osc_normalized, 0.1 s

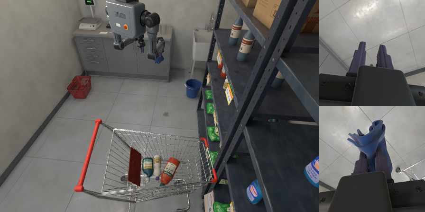R 399 -61 1060, -1 0 -100, 0 -100 0, 16. L 376 205 1060, -1 0 -100, -99 13 1, 24. Base. Camera -1202 -1242 2093, 59 44 -68, 60 -80 1

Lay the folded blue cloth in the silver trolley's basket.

[0.000, 0.000, 0.000, 0.000, 0.000, 0.000, 0.81, 0.000, 0.000, 0.000, 0.000, 0.000, 0.000, 0.49, -0.094, -0.128, -0.018]
